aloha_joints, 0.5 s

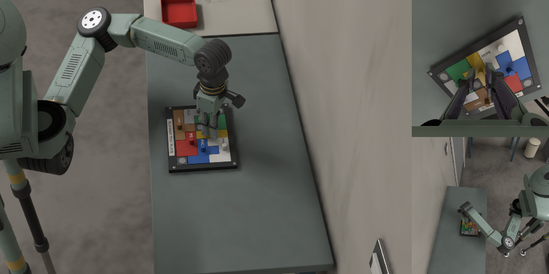R joints -67 105 72 112 70 100 -14, 650 64 941, 0 0 -100, -56 -83 0, 21. Torso joints 590. Base. Camera 426 -1115 2262, 11 65 -75, 98 -17 0
[-1.173, 1.825, 1.263, 1.946, 1.218, 1.750, -0.248, 0.17, 0.590, 0.000, 0.000, 0.000]

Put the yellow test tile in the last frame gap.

[-1.280, 1.898, 1.116, 1.880, 1.101, 1.872, -0.152, 0.37, 0.590, 0.000, 0.000, 0.000]
